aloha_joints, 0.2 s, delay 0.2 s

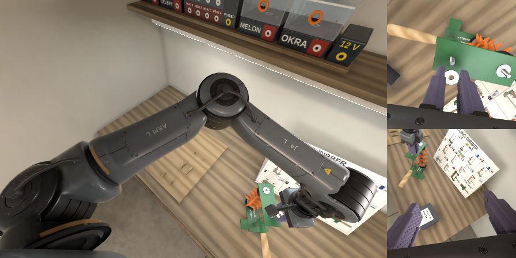R joints 145 65 -132 81 -64 54 -150, 542 -398 553, 30 66 -69, 94 -10 32, 94. L joints 100 5 -111 82 -72 13 135, 499 -4 246, 0 0 -100, 55 84 0, 21. Torso joints 676. Base. Camera 200 63 842, 32 52 -79, 85 -53 0
[1.754, 0.082, -1.929, 1.435, -1.253, 0.229, 2.348, 0.23, 2.525, 1.126, -2.299, 1.414, -1.115, 0.949, -2.620, 1.00, 0.676, 0.000, 0.000, 0.000]

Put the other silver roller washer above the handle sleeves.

[1.768, 0.095, -1.943, 1.474, -1.236, 0.231, 2.373, 0.11, 2.525, 1.126, -2.299, 1.414, -1.115, 0.949, -2.621, 1.00, 0.676, 0.000, 0.000, 0.000]
